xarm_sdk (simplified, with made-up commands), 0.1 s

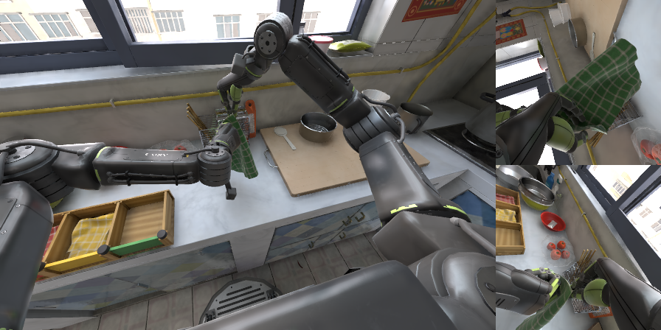R 551 -94 330, 1 0 -100, 72 69 1, 0, tips 15 42 126, 25 48 125, 7 49 126, -10 43 56, -22 42 51. L 534 -33 250, 82 40 -41, -44 90 0, 16, tips 15 -31 124, 24 -61 126, 6 -63 125, -10 -41 66, -22 -39 59. Base. Head -15 48. Camera 100 -21 599, 64 -17 -74, -26 -97 0
right.set_servo_cartesian([550.6, -94.1, 329.9, 179.7, 0.3, 134.0])
right.set_gripper_position(0)
right.move_thumb(14.9, 41.9, 125.8)
right.move_index(24.9, 48.3, 125.0)
right.move_middle(7.3, 49.4, 126.3)
right.move_ring(-9.9, 43.0, 55.8)
right.move_little(-22.1, 42.0, 50.8)
left.set_servo_cartesian([533.8, -33.0, 250.2, -179.7, 65.9, -153.8])
left.set_gripper_position(144)
left.move_thumb(15.3, -30.7, 124.2)
left.move_index(23.6, -61.2, 125.6)
left.move_middle(6.3, -62.8, 125.2)
left.move_ring(-9.9, -40.6, 66.3)
left.move_little(-21.5, -39.2, 59.2)
base.move(0.0, 0.0, 0.0)
head.move(-15.0, 48.0)

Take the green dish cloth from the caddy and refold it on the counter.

right.set_servo_cartesian([550.7, -94.3, 329.9, 179.7, 0.2, 134.0])
right.move_thumb(17.5, 68.9, 115.0)
right.move_index(20.0, 37.7, 120.4)
right.move_middle(4.8, 37.7, 119.5)
right.move_ring(-10.0, 43.3, 55.7)
right.move_little(-21.4, 41.2, 51.4)
left.set_servo_cartesian([533.6, -33.2, 250.1, -179.7, 65.9, -153.8])
left.set_gripper_position(0)
left.move_thumb(16.3, -48.3, 118.5)
left.move_index(22.5, -51.3, 122.4)
left.move_middle(5.8, -54.0, 122.0)
left.move_ring(-9.9, -40.6, 63.8)
left.move_little(-20.5, -39.2, 56.3)
base.move(-0.1, 0.2, 0.0)
head.move(-15.1, 47.9)
